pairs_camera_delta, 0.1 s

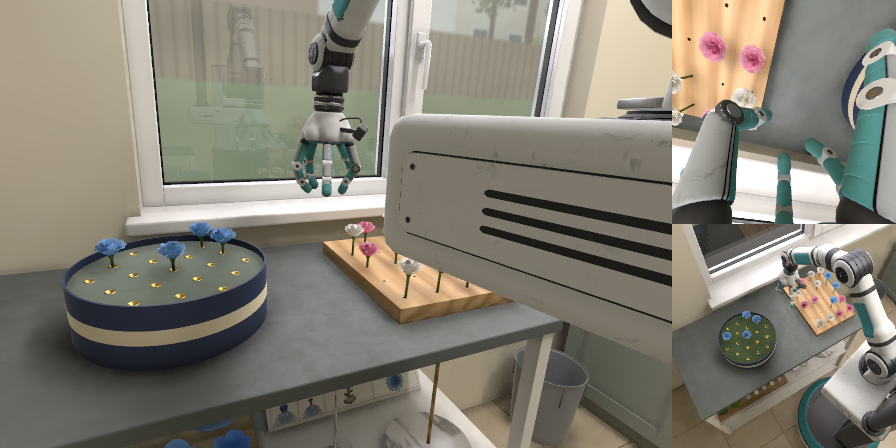R -23 -80 813, -6 95 29, -96 -13 23, 56, tips 0 -36 146, 112 -37 129, 21 29 146, -21 29 146, -113 -37 129. Base. Camera 347, 3 -96 -28

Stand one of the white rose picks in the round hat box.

position x=+39 y=-4 z=+22 rotation rx=+0.1 ry=+0.1 rz=-0.2 thumb thumb_x=+0 thumb_y=+0 thumb_z=+0 index index_x=+0 index_y=+0 index_z=+1 middle middle_x=+0 middle_y=+0 middle_z=+0 ring ring_x=+0 ring_y=+0 ring_z=+0 little little_x=+1 little_y=+0 little_z=+0
